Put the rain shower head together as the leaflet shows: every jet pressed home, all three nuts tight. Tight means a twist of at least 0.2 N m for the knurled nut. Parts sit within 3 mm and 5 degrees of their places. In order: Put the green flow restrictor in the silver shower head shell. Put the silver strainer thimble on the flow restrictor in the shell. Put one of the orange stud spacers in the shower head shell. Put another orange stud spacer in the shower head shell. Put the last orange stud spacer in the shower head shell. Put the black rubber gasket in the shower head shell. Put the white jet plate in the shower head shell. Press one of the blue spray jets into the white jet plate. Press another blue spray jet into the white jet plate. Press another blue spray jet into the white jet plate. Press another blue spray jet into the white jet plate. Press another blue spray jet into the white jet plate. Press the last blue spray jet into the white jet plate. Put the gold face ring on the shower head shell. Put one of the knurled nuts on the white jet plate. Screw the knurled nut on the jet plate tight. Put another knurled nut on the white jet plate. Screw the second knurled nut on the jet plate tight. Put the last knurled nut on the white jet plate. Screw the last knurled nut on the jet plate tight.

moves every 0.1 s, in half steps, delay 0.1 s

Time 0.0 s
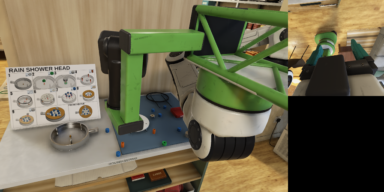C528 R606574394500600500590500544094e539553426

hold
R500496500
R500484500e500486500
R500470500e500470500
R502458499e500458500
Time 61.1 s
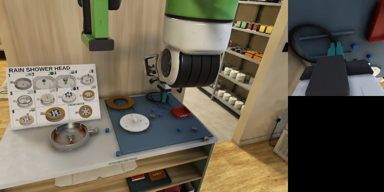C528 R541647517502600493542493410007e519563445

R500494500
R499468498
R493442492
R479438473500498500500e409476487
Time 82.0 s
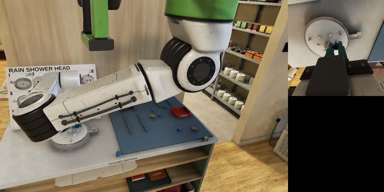C528 R432637426500600500591500542018e445567345

R500518500
R500514500
R500512500
R502512499
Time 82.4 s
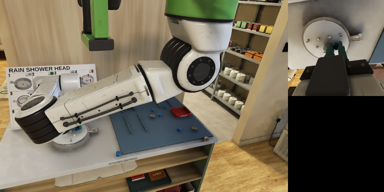C528 R432640426500600500591500542018e445568345

R502512499e500500503
R500512500
R499508498
hold
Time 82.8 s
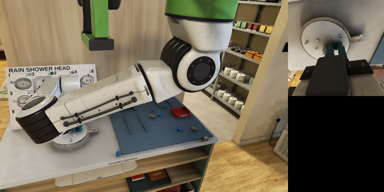C528 R432642426500600500591500542018e445569345

hold
R500500500
R500494500
hold
R499494498
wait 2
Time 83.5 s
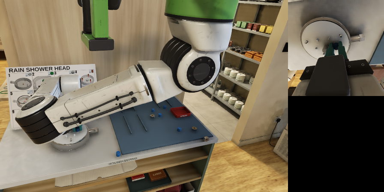C528 R432641426500600500591500542018e445568345

R500500500500500500515
R500502500500500500507
R500502500
R500500500498500501500
hold
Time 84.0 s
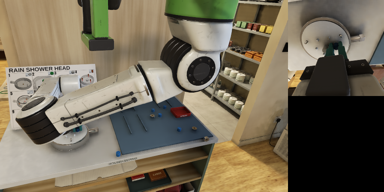C528 R432642426500600501591500542024e445569345

R500500500
hold
hold
hold
R502472499
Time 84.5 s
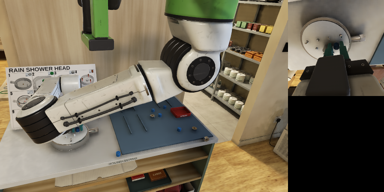C528 R432642426500600500591500542025e445569346

R506448498
R527442485500508500500
R553454472500518500500e497476466
R572472464500538500500
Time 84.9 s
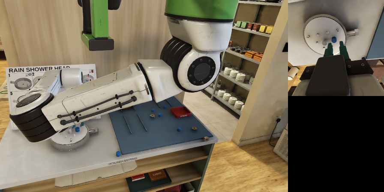C528 R438631423499600500593500536025e444564341

R581488459499554498500
R585496458499562498500
R587498456499564498500
R587500456499566498500e501482467
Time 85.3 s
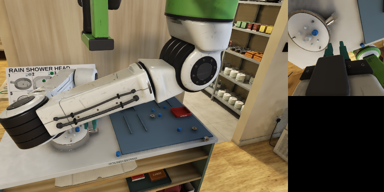C528 R456630414499600500600501494025e446562333

R585502455499566498500e500480476
R584504456500566500500e501484480
R582508457500564500500e501488486
R578522461499558498500e500498494
